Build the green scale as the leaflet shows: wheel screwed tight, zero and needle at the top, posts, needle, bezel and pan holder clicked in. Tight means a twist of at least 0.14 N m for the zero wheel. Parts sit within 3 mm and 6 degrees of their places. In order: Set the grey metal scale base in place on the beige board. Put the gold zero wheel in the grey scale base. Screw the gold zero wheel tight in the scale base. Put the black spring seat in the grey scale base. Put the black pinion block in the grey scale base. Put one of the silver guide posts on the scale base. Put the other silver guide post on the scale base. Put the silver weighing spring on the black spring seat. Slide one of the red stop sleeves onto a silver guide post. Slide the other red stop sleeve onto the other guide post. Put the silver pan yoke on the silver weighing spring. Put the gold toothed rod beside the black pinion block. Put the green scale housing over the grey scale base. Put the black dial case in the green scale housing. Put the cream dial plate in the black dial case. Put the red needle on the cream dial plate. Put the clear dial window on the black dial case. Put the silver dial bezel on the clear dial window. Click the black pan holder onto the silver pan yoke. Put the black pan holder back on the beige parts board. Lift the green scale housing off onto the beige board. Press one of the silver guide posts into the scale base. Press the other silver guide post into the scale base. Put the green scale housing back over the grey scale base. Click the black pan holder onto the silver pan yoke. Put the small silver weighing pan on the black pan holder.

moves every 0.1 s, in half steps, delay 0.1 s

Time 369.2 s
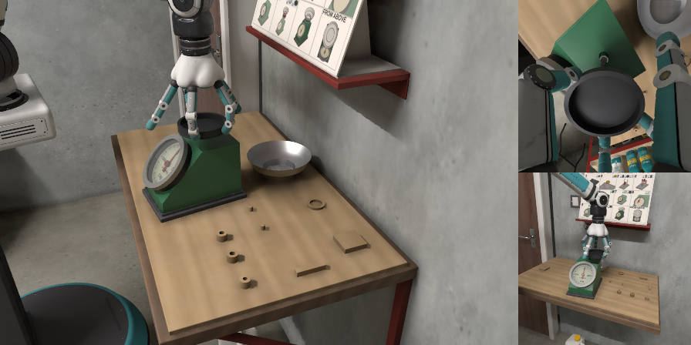C530 R470598476500600500547500412096t500442646i596468642m533545647r469544647l400468640e380494502

hold
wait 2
R500498518
R503498538
R504500554
R504500558
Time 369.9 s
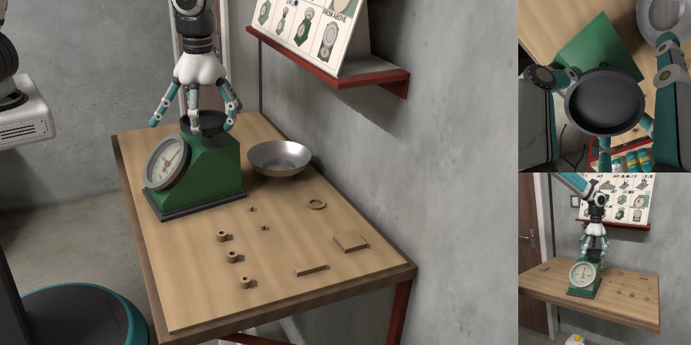C530 R471598481500600500547500412096t500442646i596468642m533545647r469544646l400468640e380494503

R502502546
R500506527
R498508510
R498506501
Rr508488498
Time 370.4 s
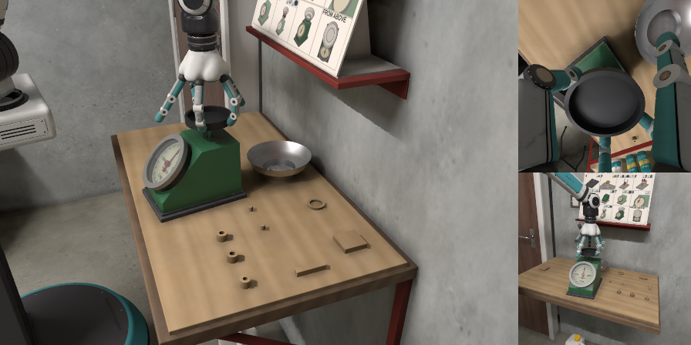C530 R471600490500600500547500412096t500442646i596468642m533545647r469544646l400468640e381494506

hold
hold
R498498501
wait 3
R497496499t500509499m495493499r504494499
Rt500499500m500500501r500500501
Rm500501500r500501500
